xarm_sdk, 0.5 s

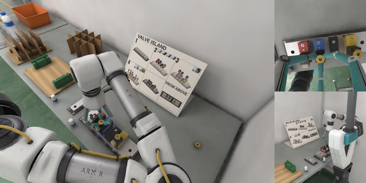R 299 -202 109, 0 1 -100, -62 -78 -1, 19, tips 0 -16 199, 15 7 199, -13 9 199. Base. Camera 134 -532 696, 51 42 -75, 65 -76 2
arm.set_servo_cartesian([298.7, -202.0, 108.6, -179.4, 0.2, -38.6])
arm.set_gripper_position(93)
arm.move_thumb(0.0, -15.8, 198.8)
arm.move_index(14.7, 7.1, 199.4)
arm.move_middle(-12.8, 9.1, 199.2)
base.move(0.0, 0.0, 0.0)

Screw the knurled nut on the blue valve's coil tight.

arm.set_servo_cartesian([298.6, -201.9, 108.5, -179.4, 0.4, -42.3])
arm.set_gripper_position(20)
arm.move_thumb(0.0, -3.7, 195.1)
arm.move_index(-7.3, 4.1, 192.4)
arm.move_middle(0.2, -6.9, 193.2)
